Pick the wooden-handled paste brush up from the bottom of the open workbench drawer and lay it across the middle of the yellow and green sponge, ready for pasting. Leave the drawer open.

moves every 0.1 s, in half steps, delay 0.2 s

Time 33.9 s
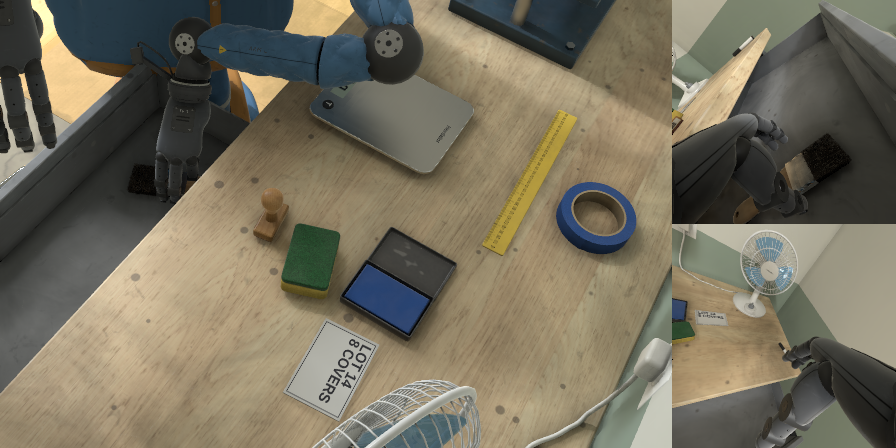C556 R435680406500600500523500403096t517487622i529606624m506607625r482607621e361665442 L463779456500600500509500600077t517500623i528407625m506406625r487460567e543716472

L501506503
hold
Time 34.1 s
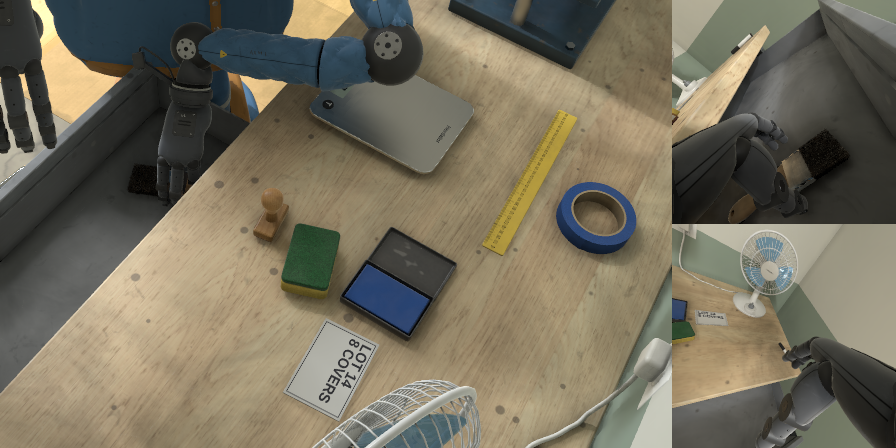C556 R435680406500600500523500403096t517487622i529606624m506607625r482607621e361665442 L463781456500600500509500600077t517500623i528407625m506406625r487460567e543718473

hold
hold
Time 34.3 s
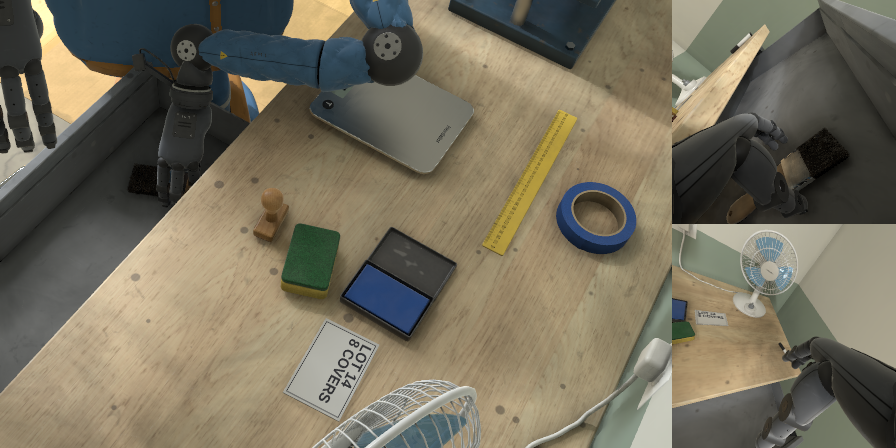C556 R435680406500600500523500403096t517487622i529606624m506607625r482607621e361665442 L463782456500600500509500600077t517500623i528407625m506406625r487460567e543718473

L500500504
L498506504
L496510503
L496510503
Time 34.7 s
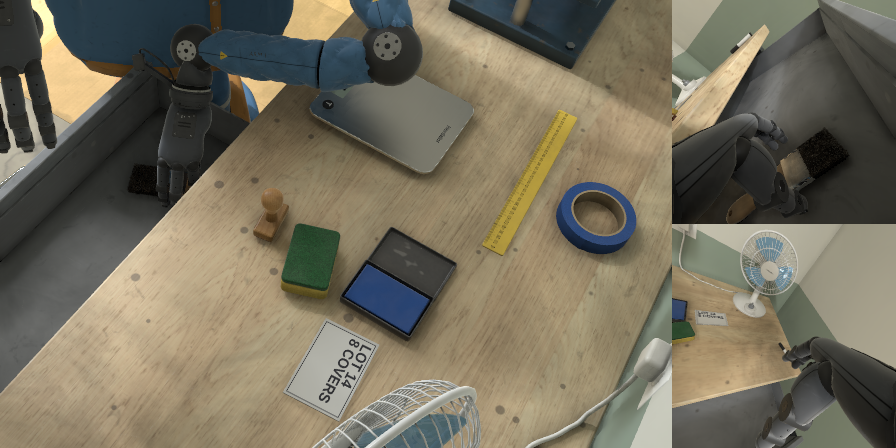C556 R435680406500600500523500403096t517487622i529606624m506607625r482607621e361665442 L463782456500600500509500600077t517500623i528407625m506406625r487460567e543718473

L498508504
L501506503
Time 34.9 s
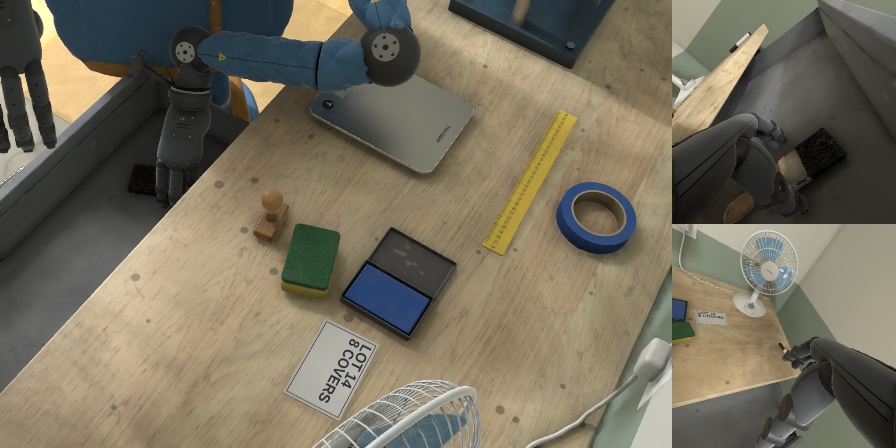C556 R435680406500600500523500403096t517487622i529606624m506607625r482607621e361665442 L462783456500600500509500600077t517500623i528407625m506406625r487460567e542719473

L501506503
L501506503
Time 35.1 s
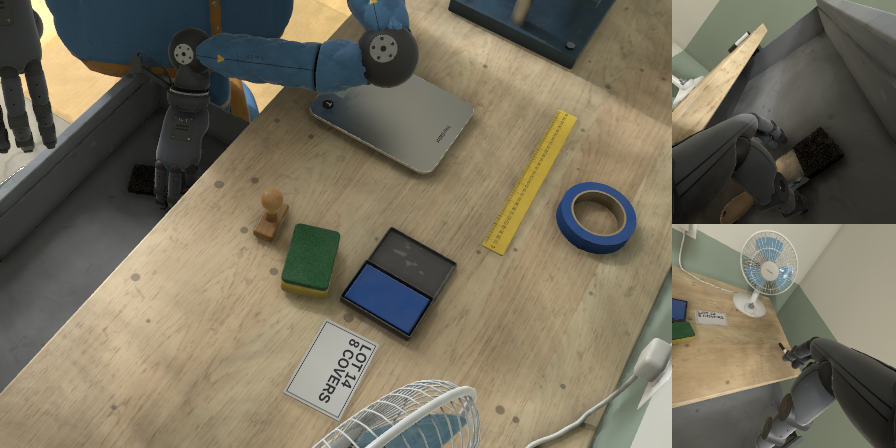C556 R435680406500600500523500403096t517487622i529606624m506607625r482607621e361665442 L462784456500600500509500600077t517500623i528407625m506406625r487460567e542720473

L501504503
L503504504
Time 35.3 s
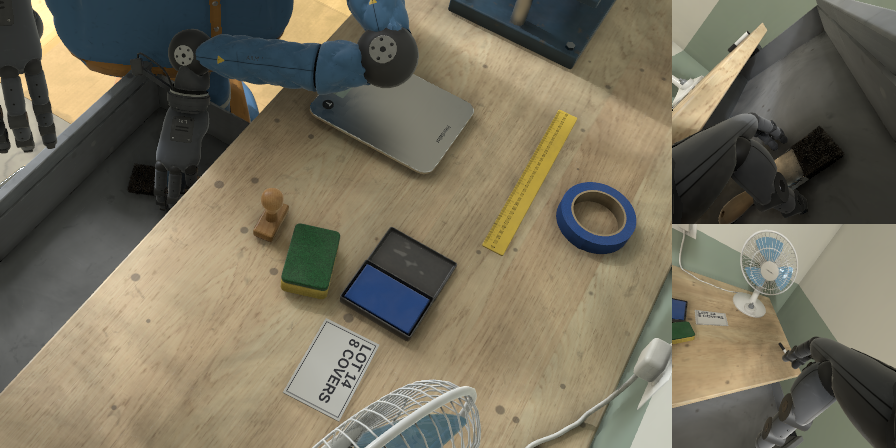C556 R435680406500600500523500403096t517487622i529606624m506607625r482607621e361665442 L462785456500600500509500600077t517500623i528407625m506406625r487460567e542720474

hold
hold
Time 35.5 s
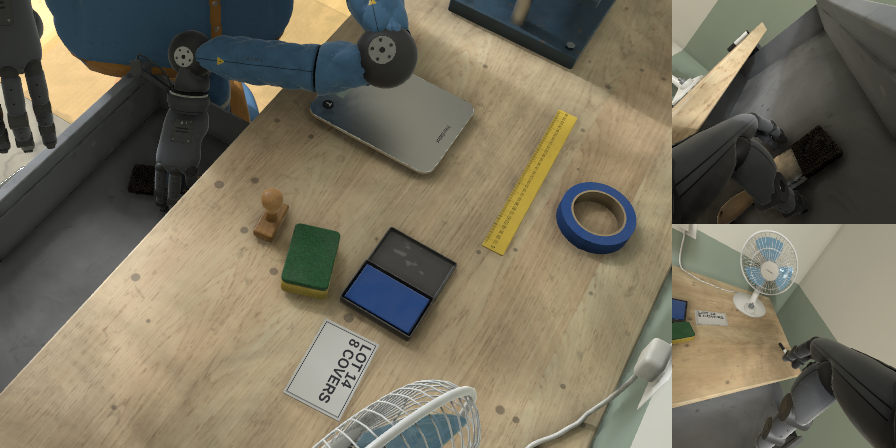C556 R435680406500600500523500403096t517487622i529606624m506607625r482607621e361665442 L462786456500600500509500600077t517500623i528407625m506406625r487460567e542720474

Lt500499500m500501500
Lt500494500i500504500m500505500
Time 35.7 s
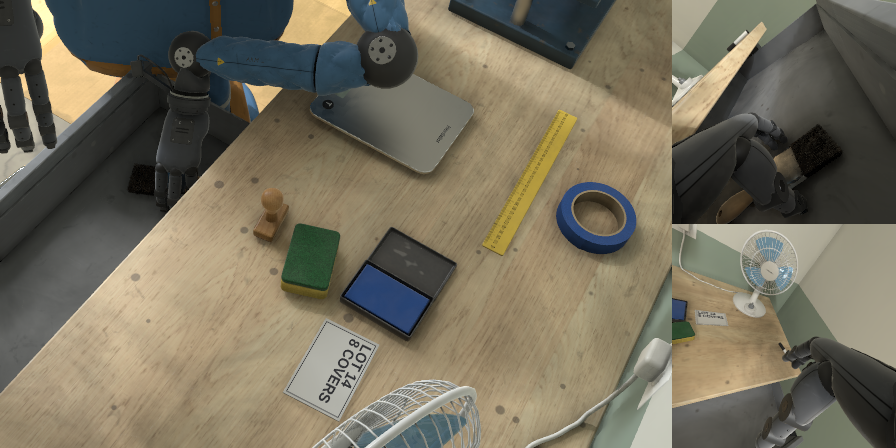C556 R435680406500600500523500403096t517487622i529606624m506607625r482607621e361665442 L462786456500600500509500600077t517500623i528407625m506406625r487460567e542721474

hold
L501500503t500494500i500504500m500505500
Lt500495500i500504500m500505500
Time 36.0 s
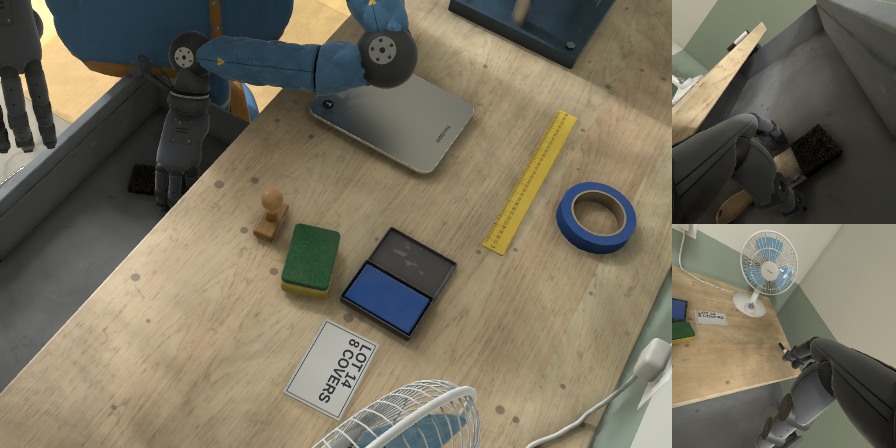C556 R435680406500600500523500403096t517487622i529606624m506607625r482607621e361665442 L462786456500600500509500600072t517497623i528409625m506408624r487460567e542721474

Lt500495500i500504500m500505500
Lt500495500i500505500m500505500
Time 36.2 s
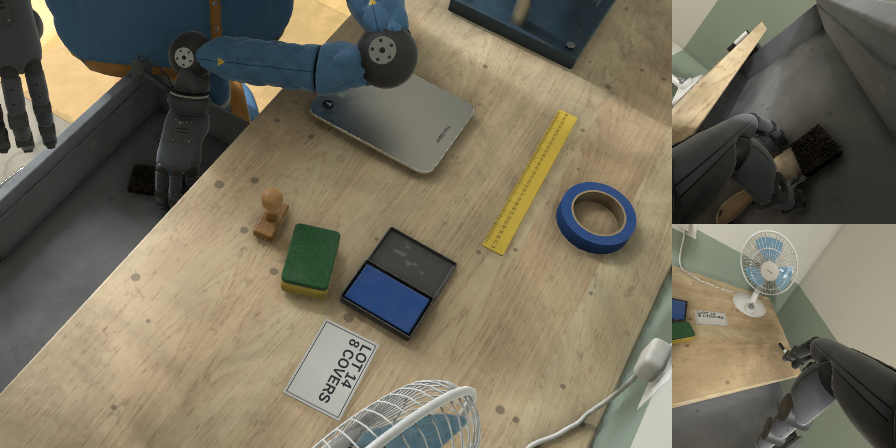C556 R435680406500600500523500403096t517487622i529606624m506607625r482607621e361665442 L462786456500600500509500600066t517494623i527411625m506411624r487460567e542721474

Lt500495500i500505500m500505500
Lt500496500i500505500m500505500
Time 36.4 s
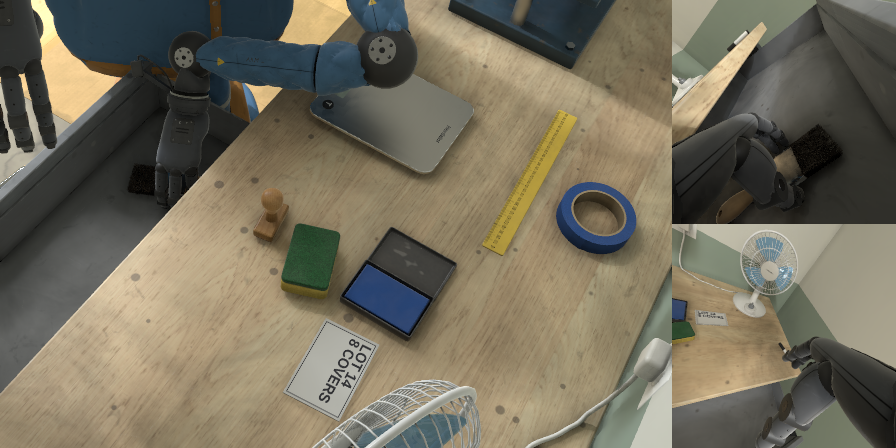C556 R435680406500600500523500403096t517487622i529606624m506607625r482607621e361665442 L462786456500600500509500600060t517491623i527414625m506414624r487460567e542721474

Lt500496500i500505500m500505500
Lt500496500i500505500m500505500
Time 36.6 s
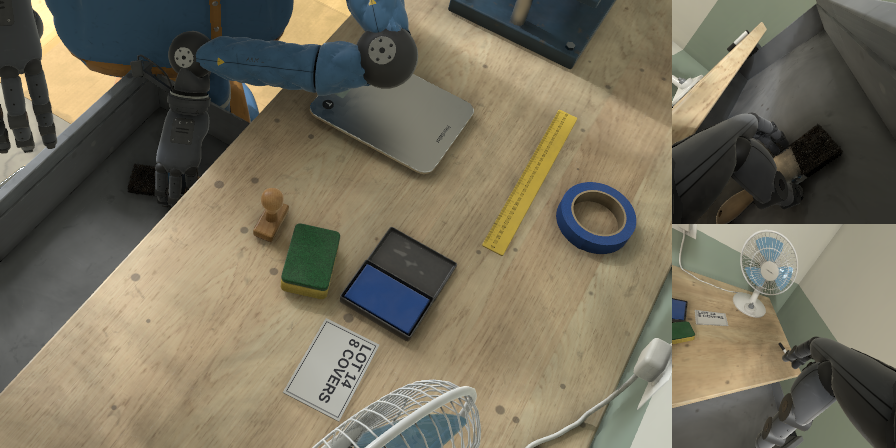C556 R435680406500600500523500403096t517487622i529606624m506607625r482607621e361665442 L462786456500600500509500600054t517488623i527417625m506417624r487460567e542721474

Lt500496500i500505500m500505500
Lt500501500i500500499m500505500
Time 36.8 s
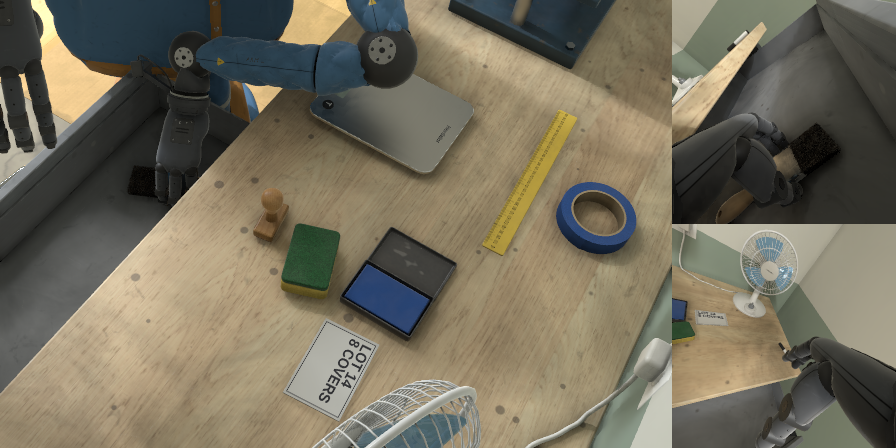C556 R435680406500600500523500403096t517487622i529606624m506607625r482607621e361665442 L462786456500600500509500600049t517486623i527420625m506420624r487460567e542721474

Lt500496500i500502500m500501500
Lt501488499i500505500m500503499r500500497
Lt501480497i499509499m500506498
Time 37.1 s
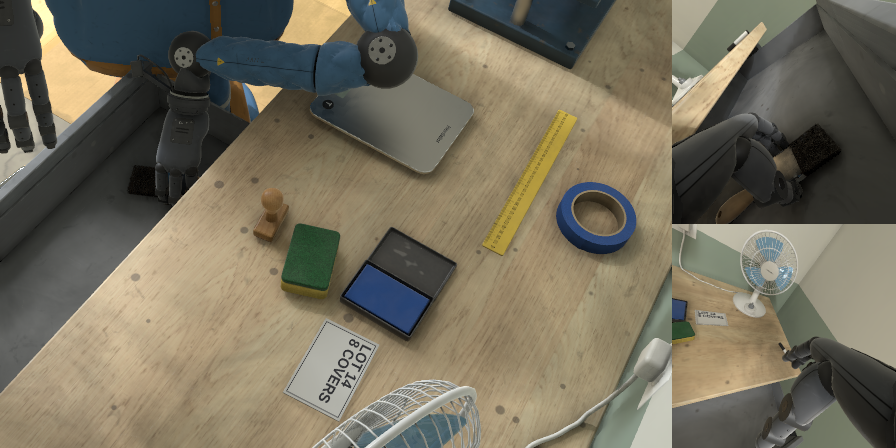C556 R435680406500600500523500403096t517487622i529606624m506607625r482607621e361665442 L462786456500600500509500600048t517487624i526421625m506422625r487460567e542721474

Lm500508498r500500497
Lt501481497i499511499m500510498r500500497
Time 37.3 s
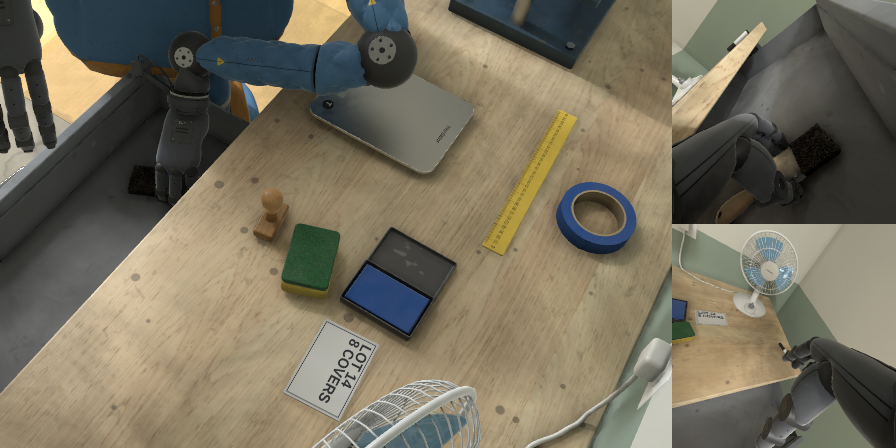C556 R435680406500600500523500403096t517487622i529606624m506607625r482607621e361665442 L462786456500600500509500600047t517486624i526421625m506422625r487460566e542721474

Lr500500497
Lr500500497
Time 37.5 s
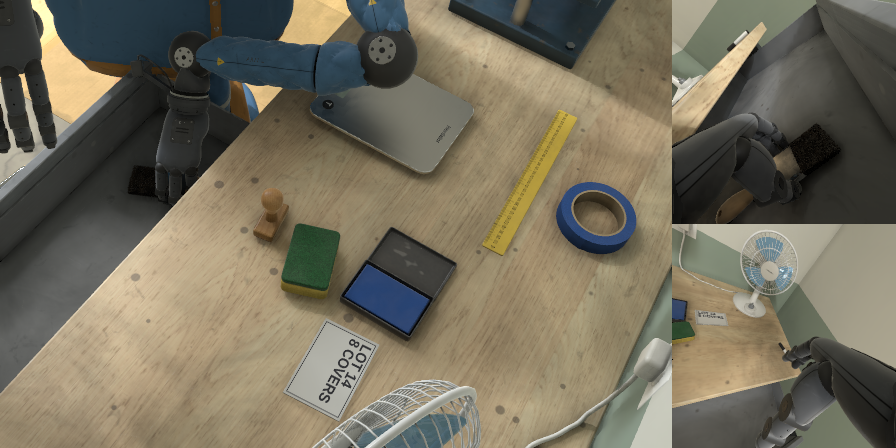C556 R435680406500600500523500403096t517487622i529606624m506607625r482607621e361665442 L462786456500600500509500600045t517484623i526422625m506422624r487460564e542721474

Lr500500497
hold
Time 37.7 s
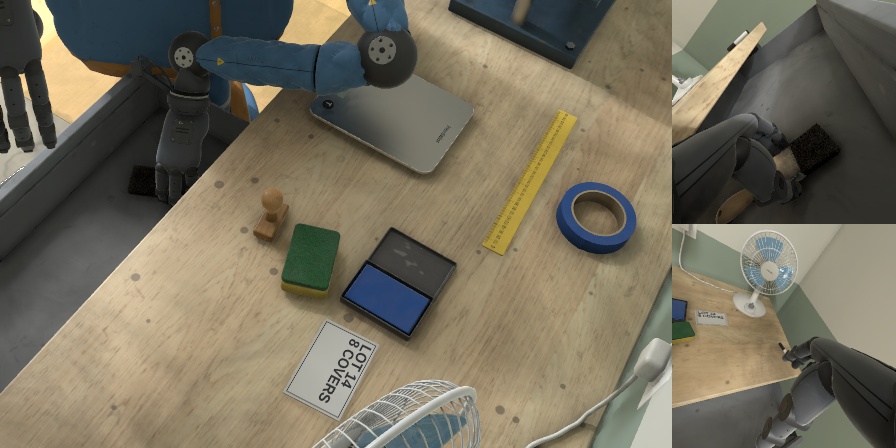C556 R435680406500600500523500403096t517487622i529606624m506607625r482607621e361665442 L462786456500600500509500600045t517484624i526422625m506422624r487459562e542721474

Lt502481497i499510498r500499497
L502498501
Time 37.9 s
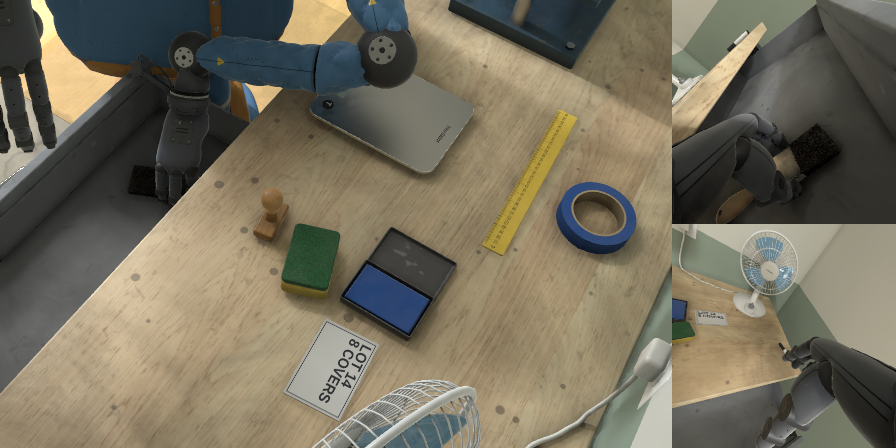C556 R435680406500600500523500403096t517487622i529606624m506607625r482607621e361665442 L462786456500600500509500600045t516484624i526422625m506422624r487459560e542721474

L502494501
L500488500r500499499
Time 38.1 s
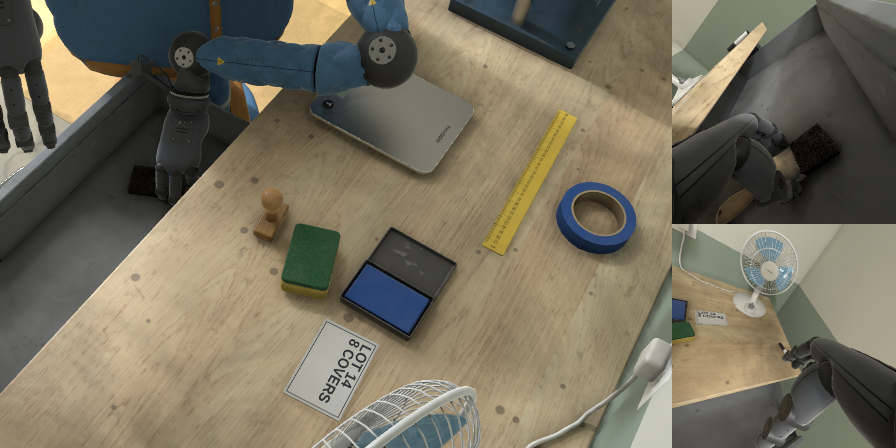C556 R435680406500600500523500403096t517487622i529606624m506607625r482607621e361665442 L462786456500600500509500600045t517484624i526422625m506422624r487459558e542721474

L498482499500498500500
L499480497
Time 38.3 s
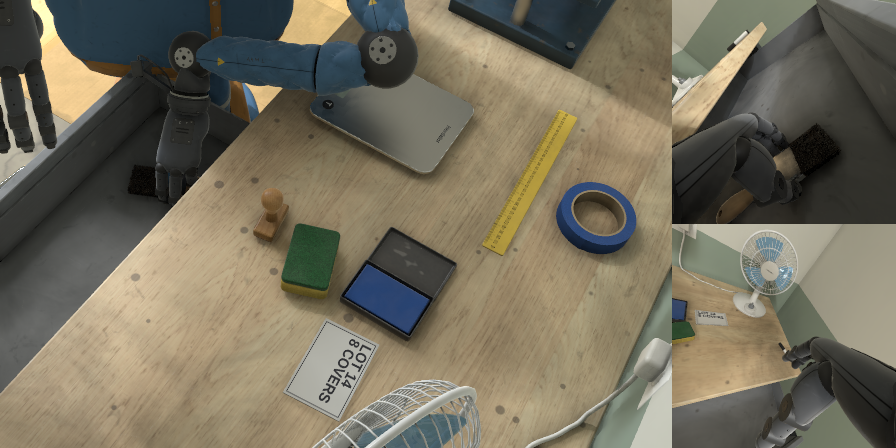C556 R435680406500600500523500403096t517487622i529606624m506607625r482607621e361665442 L462786456500600500509500600045t517484624i526422625m506422624r487458557e542721474

L497480496500498500500
L496482495500496500500e485488490
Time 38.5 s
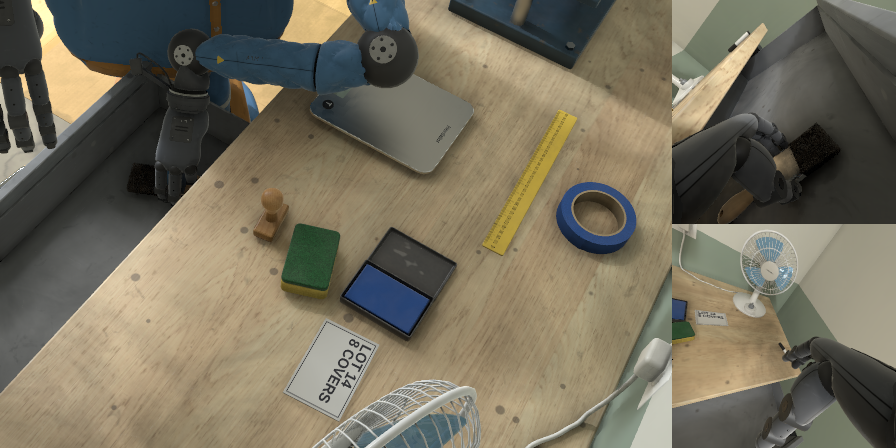C556 R435680406500600500523500403096t517487622i529606624m506607625r482607621e361665442 L462784456500600500509500600045t517484624i526422625m506422624r487458557e542720474

L491484495498492499500e479492489
L488484494498488499500e473500491
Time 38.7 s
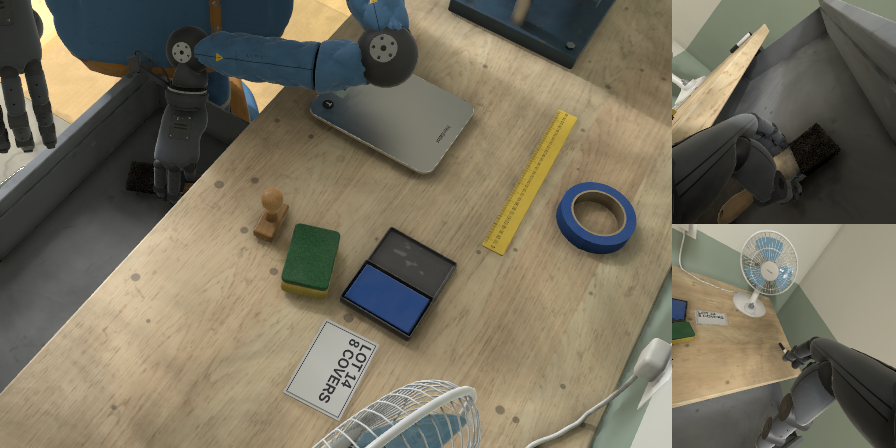C556 R435680406500600500523500403096t517487622i529606624m506607625r482607621e361665442 L461782455500600500508500600045t517484624i526422625m506422624r486458556e541719473

L483486494500484500500e466506492
L478488491500480500500e456508493
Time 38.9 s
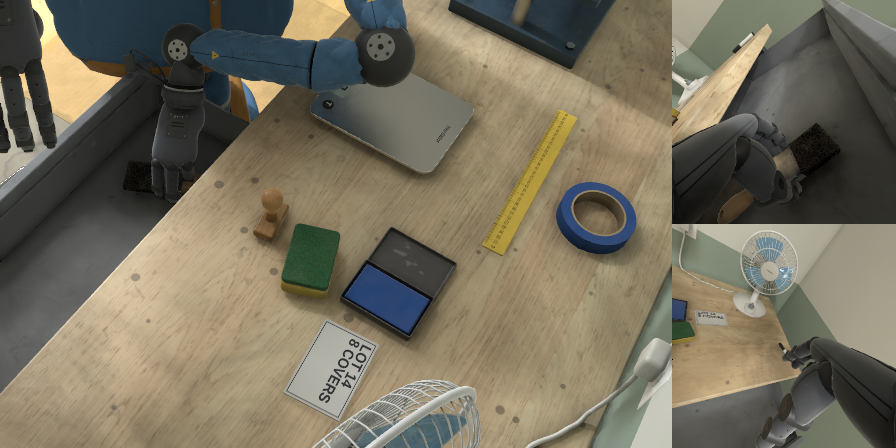C556 R435680406500600500523500403096t517487622i529606624m506607625r482607621e361665442 L460780454500600500505500600045t517484624i526422625m506422624r486458556e540718472

L473488491500476500500e449510494
L471486490500472500500e444510496
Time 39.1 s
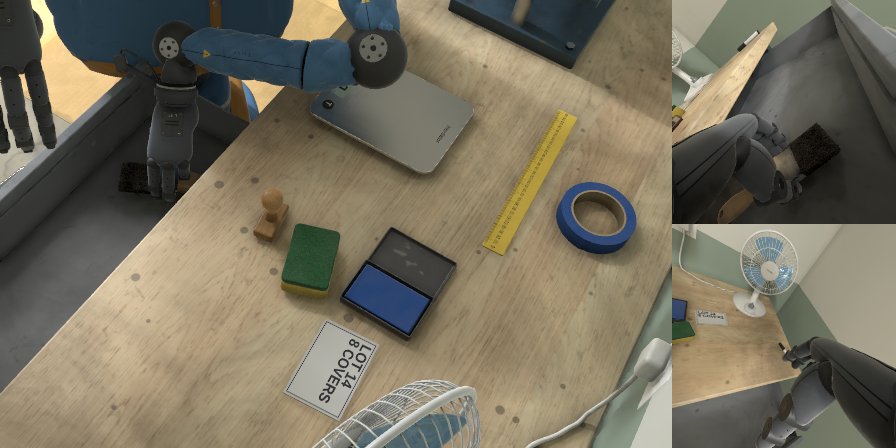C556 R435680406500600500523500403096t517487622i529606624m506607625r482607621e361665442 L459779453500600500499500600045t517484624i526422625m506422624r486458556e537719471

L470488489500472500500e444518500
L472486488498474499500e446528508
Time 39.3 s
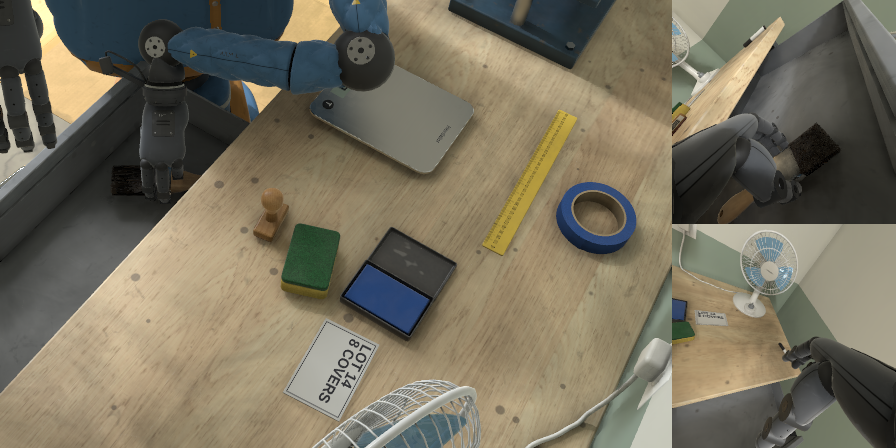C556 R435680406500600500523500403096t517487622i529606624m506607625r482607621e361665442 L456777452500600500490500600045t517484624i526422625m506422624r486458556e532720471

L478482491498478499500e454530515
L483478494497484501500e463518510
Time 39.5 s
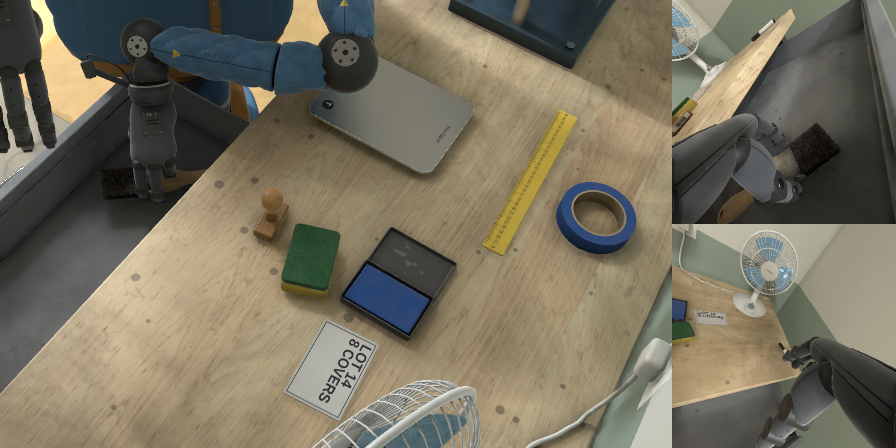C556 R435680406500600500523500403096t517487622i529606624m506607625r482607621e361665442 L452776450500600500479500598045t517484624i526422625m506422624r486458556e526722471

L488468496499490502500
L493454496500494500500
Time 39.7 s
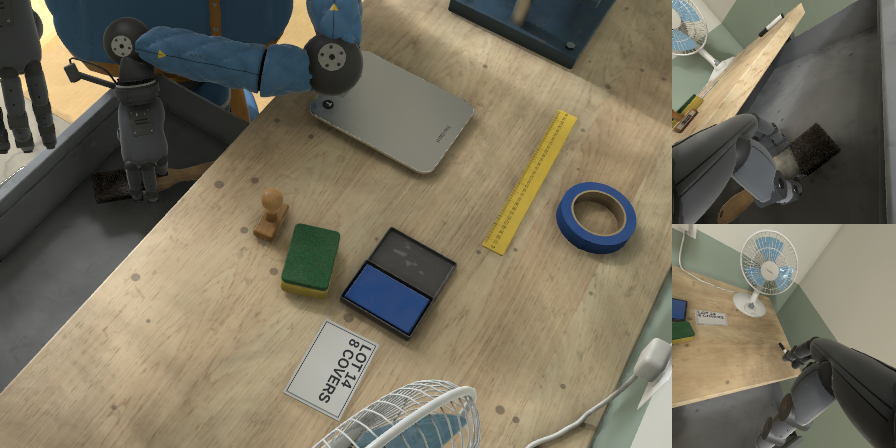C556 R435680405500600500523500403096t517487622i529606624m506607625r482607621e361665442 L449774449501600500471500596045t517484624i526422625m506422624r486458556e521725473

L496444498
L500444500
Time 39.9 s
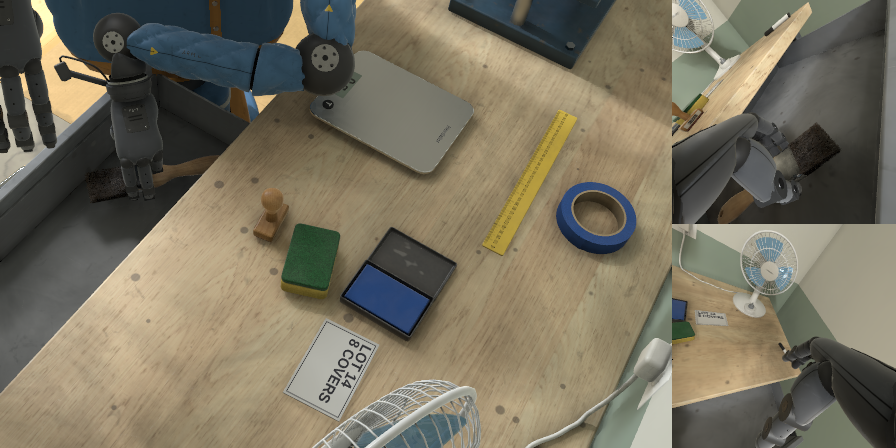C556 R435680406500600500523500403096t517487622i529606624m506607625r482607621e361665442 L448771448500600500467500594045t517484624i526422625m506422624r486458556e519726473

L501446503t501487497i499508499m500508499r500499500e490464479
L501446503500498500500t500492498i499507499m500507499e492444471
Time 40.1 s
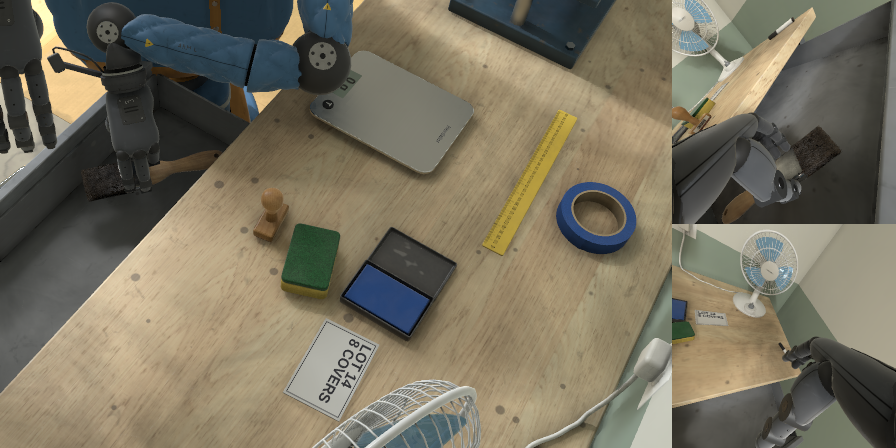C556 R435680405500600500523500403096t517487622i529606624m506607625r482607621e361665442 L447765448500600500466500594030t517475623i526428624m506428623r486458556e517724472

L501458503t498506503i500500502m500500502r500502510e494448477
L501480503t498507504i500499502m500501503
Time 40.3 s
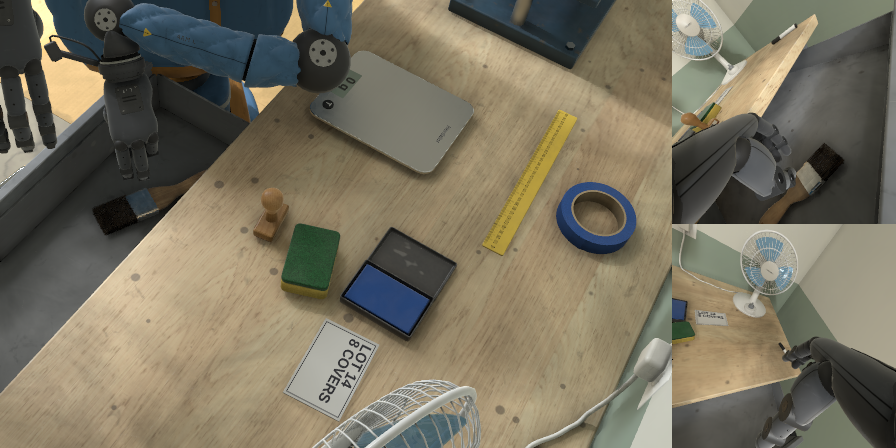C556 R435680406500600500523500403096t517487622i529606624m506607625r482607621e361665442 L447760448500600500466500594016t518466621i525433623m506432623r486457556e517721470

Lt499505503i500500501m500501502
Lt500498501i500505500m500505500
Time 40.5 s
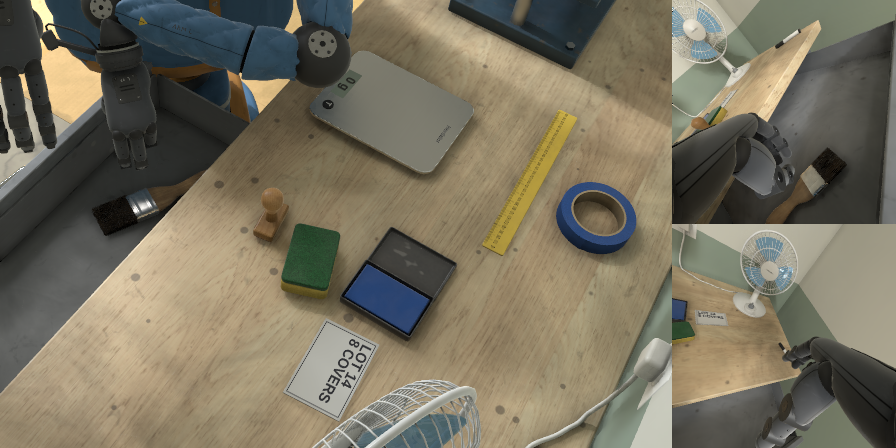C556 R435680405500600500523500403096t517487622i529606624m506607625r482607621e361665442 L447755447500600500465500594011t518464621i525436623m506435623r487458559e517715467

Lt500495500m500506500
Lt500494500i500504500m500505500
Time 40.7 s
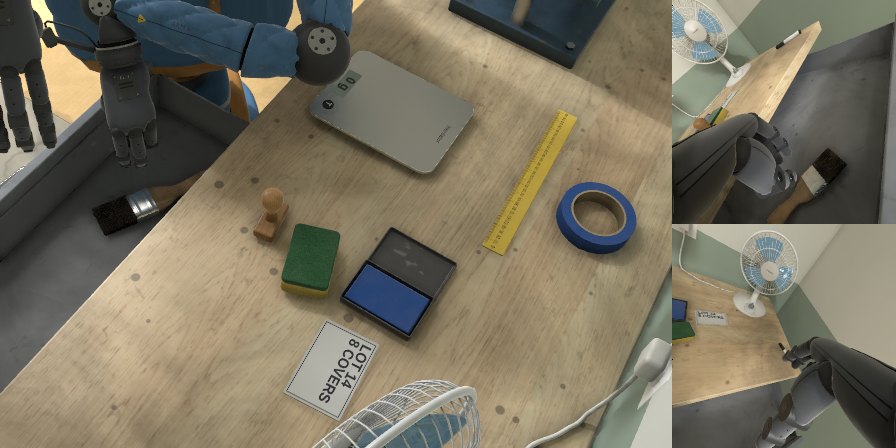C556 R435680406500600500523500403096t517487622i529606624m506607625r482607621e361665442 L447754448500600500465500594018t517470624i525434625m506435625r487459566e516714467

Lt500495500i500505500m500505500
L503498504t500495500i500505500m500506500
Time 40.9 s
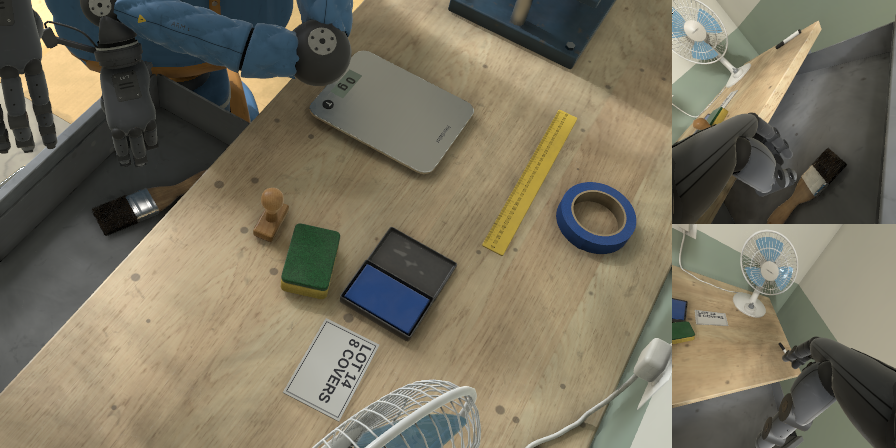C556 R435680406500600500523500403096t517487622i529606624m506607625r482607621e361665442 L447754447500600500465500594012t517467624i525438625m506439625r487459566e516714467

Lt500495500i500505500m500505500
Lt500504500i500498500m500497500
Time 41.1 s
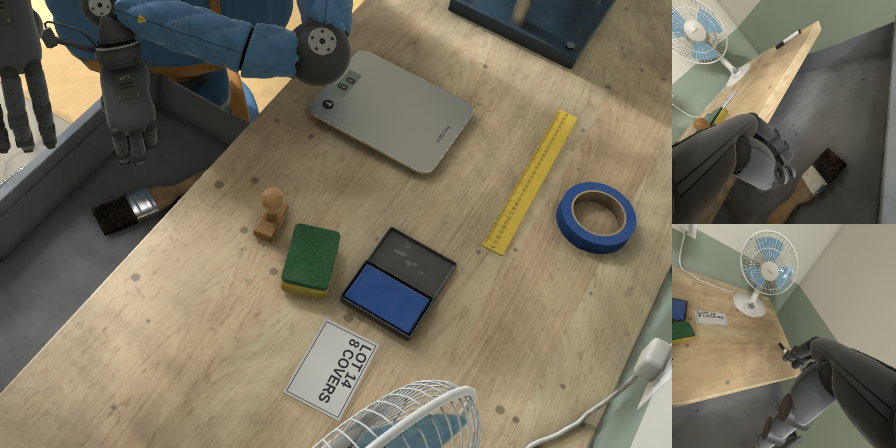C556 R435680406500600500523500403096t517487622i529606624m506607625r482607621e361665442 L447754447500600500465500594006t517464624i525440625m506442625r487459566e516714467

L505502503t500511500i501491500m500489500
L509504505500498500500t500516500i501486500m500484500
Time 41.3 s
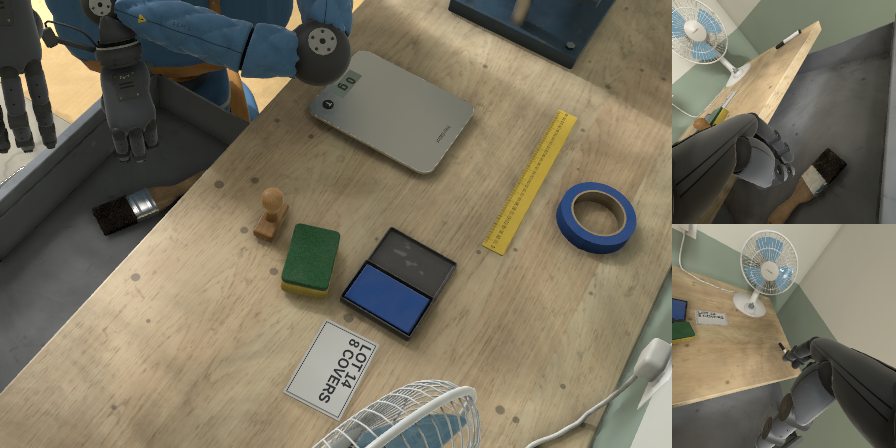C556 R435680406500600500523500403096t517487622i529606624m506607625r482607621e361665442 L447754448500600500465500594000t517461624i524443625m506446625r487459566e517714467

L516510508500494500500t500518500i502484500m500483500e505496498
L522514509500492500500t500514500i501487500m500487500e510494498
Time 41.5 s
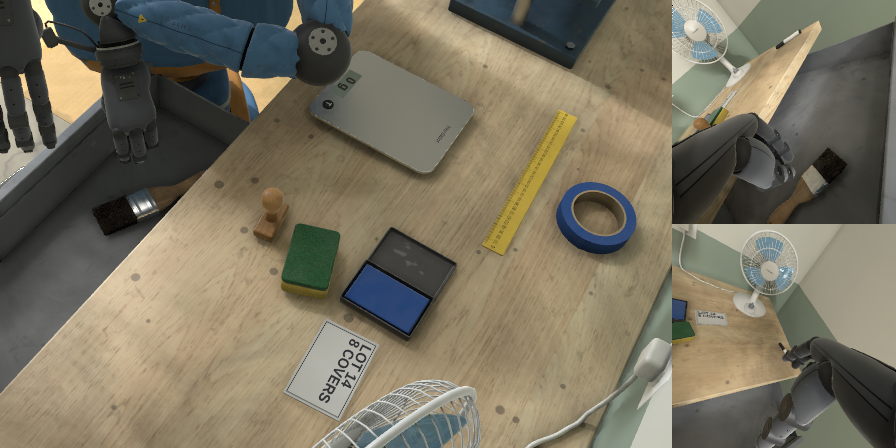C556 R435680406500600500523500403096t517487622i529606624m506607625r482607621e361665442 L447754448500600500465500594008t517465624i525440625m506441625r487459566e517714467

L526520511500490500500e513500500
L529526513499490502500e517504502
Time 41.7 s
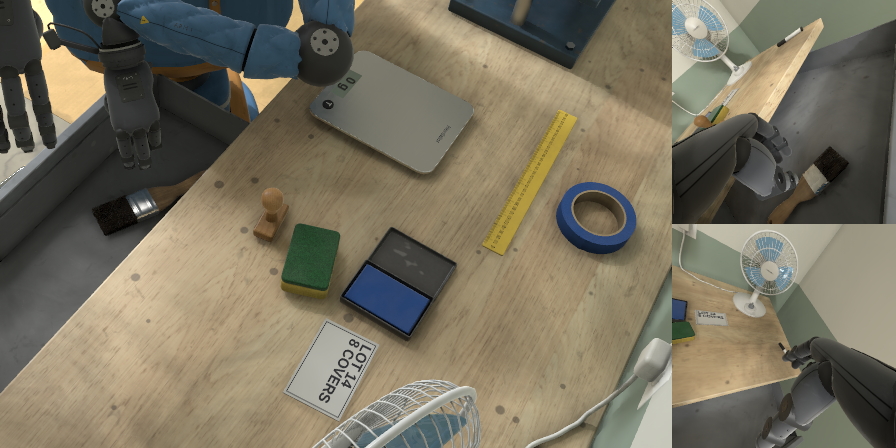C556 R435680406500600500523500403096t517487622i529606624m506607625r482607621e361665442 L449755448500600500463500593029t517476624i526430625m506430625r487459566e518714467

L533532515500490500500e520510506
L533534515500490500500e518516509
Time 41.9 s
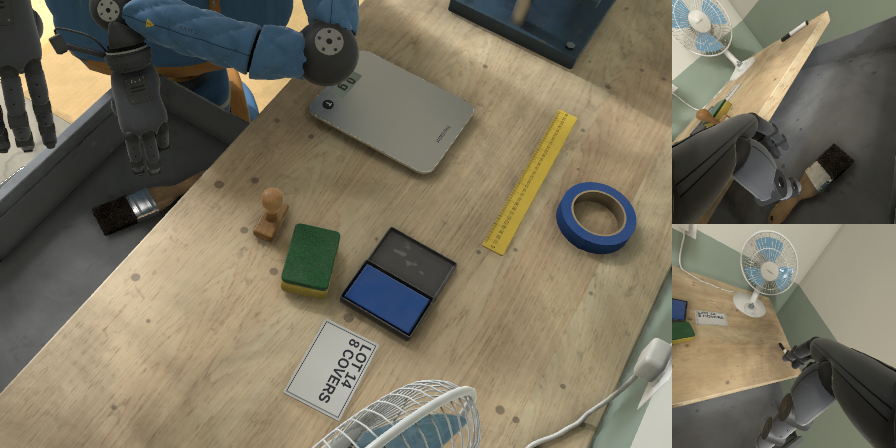C556 R435680406500600500523500403096t517487622i529606624m506607625r482607621e361665442 L451758449500600500460500592043t517483624i526423625m506423625r487459566e520714467

L530538516500490500500e517520511
L528540515500490500500e515520510
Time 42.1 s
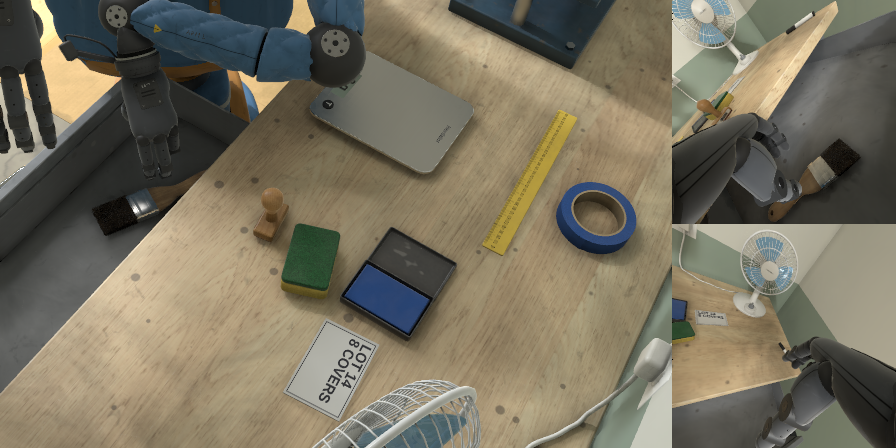C556 R435680406500600500523500403096t517487622i529606624m506607625r482607621e361665442 L455761450500600500456500590045t517484624i526422625m506422625r487459566e522716468

L526540511500492500500
L520542510500496500500
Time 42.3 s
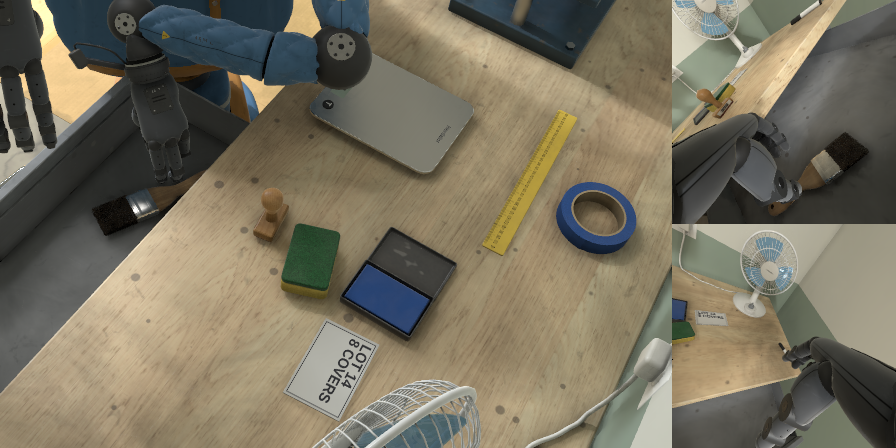C556 R435680406500600500523500403096t517487622i529606624m506607625r482607621e361665442 L458765451500600500453500588045t517484624i526422625m506422625r487459566e525718469

L516540508500496500500
L513536509
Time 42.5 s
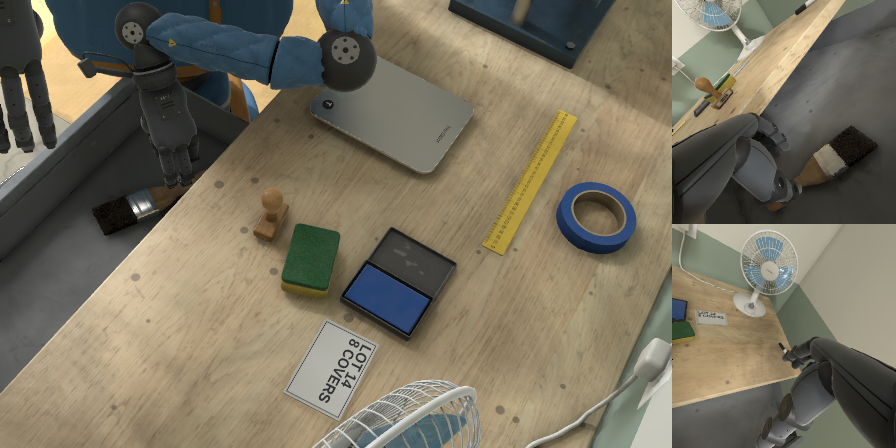C556 R435680406500600500523500403096t517487622i529606624m506607625r482607621e361665442 L461770452500600500450500587045t517484624i526422625m506422625r487459566e527720470

L509532509
L506526505
